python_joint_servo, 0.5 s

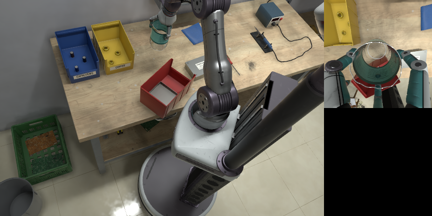R joints 47 35 93 37 121, 370 -330 270, 17 -18 -97, -96 -23 -13, 80, tips 0 -50 123, 39 22 123, -39 22 123. Torso joints 730. Camera 144 508 1052, 8 -51 -86, -92 -37 13
arm.servo_j([0.816, 0.613, 1.627, 0.646, 2.105])
arm.gripper.move(0.080)
arm.move_thumb(0.000, -0.050, 0.123)
arm.move_index(0.039, 0.022, 0.123)
arm.move_middle(-0.039, 0.022, 0.123)
torso.move(0.730)

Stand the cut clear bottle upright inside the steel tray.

arm.servo_j([0.772, 0.281, 2.155, 0.501, 2.104])
arm.gripper.move(0.065)
arm.move_thumb(0.000, -0.038, 0.124)
arm.move_index(0.018, 0.010, 0.119)
arm.move_middle(-0.017, 0.009, 0.119)
